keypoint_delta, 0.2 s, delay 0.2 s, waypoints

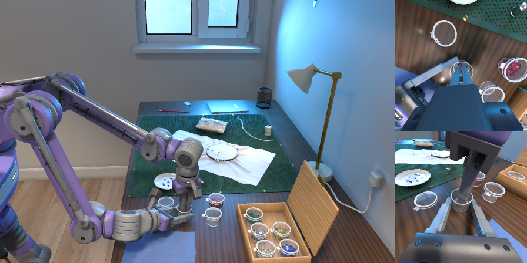R -35 737 859, 59 41 69, 76 0 -65, 45. L -30 735 861, -6 99 11, 89 0 46, 6. Camera 753, 1 46 89, 100 -2 0

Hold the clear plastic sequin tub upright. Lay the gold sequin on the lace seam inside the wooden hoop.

R499501500508498493493498506 L500502500505500502497500498
